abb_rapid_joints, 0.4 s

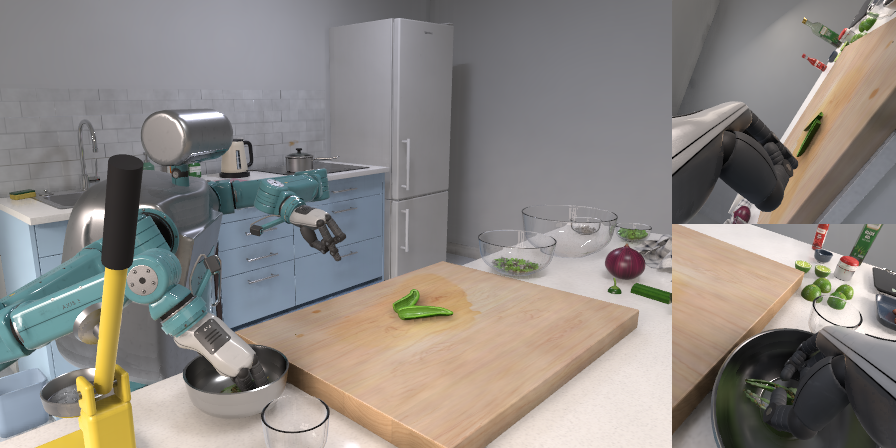R joints 131 125 -96 128 81 -76 57, 360 -498 21, 20 41 -89, 72 -68 -15, 6, tips 18 31 106, 19 58 108, 7 45 62. L joints 110 13 -84 125 29 -78 66, 481 -102 109, 55 -18 -82, -53 68 -51, 0, tips 21 -44 80, 18 -47 124, 6 -44 74. Torso joints 183. Camera 504 -1213 431, -2 97 -22, 100 2 -1
T_ROB_R: MoveAbsJ [131.3,125.1,-96.4,128.1,80.9,-75.8,56.7], vmax, fine, tool0;
T_ROB_R: g_MoveTo 5.8;
T_ROB_R: Set_thumb [17.8,30.6,106.3];
T_ROB_R: Set_index [18.9,58.3,107.8];
T_ROB_R: Set_middle [6.6,44.5,62.5];
T_ROB_L: MoveAbsJ [109.6,13.4,-84.4,125.2,29.5,-78.1,65.5], vmax, fine, tool0;
T_ROB_L: g_MoveTo 0.0;
T_ROB_L: Set_thumb [20.9,-44.4,80.1];
T_ROB_L: Set_index [17.6,-47.0,124.3];
T_ROB_L: Set_middle [6.3,-43.5,74.4];
Set_torso [182.7];

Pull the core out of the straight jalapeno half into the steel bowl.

T_ROB_R: MoveAbsJ [133.4,117.0,-85.4,125.2,87.2,-87.1,60.8], vmax, fine, tool0;
T_ROB_R: g_MoveTo 11.0;
T_ROB_R: Set_thumb [17.3,27.2,106.1];
T_ROB_R: Set_index [17.4,67.3,107.8];
T_ROB_R: Set_middle [6.6,43.5,72.6];
T_ROB_L: MoveAbsJ [109.6,13.4,-84.4,125.1,29.5,-78.0,65.4], vmax, fine, tool0;
T_ROB_L: Set_thumb [20.9,-44.5,80.2];
T_ROB_L: Set_index [16.9,-48.4,125.0];
T_ROB_L: Set_middle [6.3,-43.5,74.3];
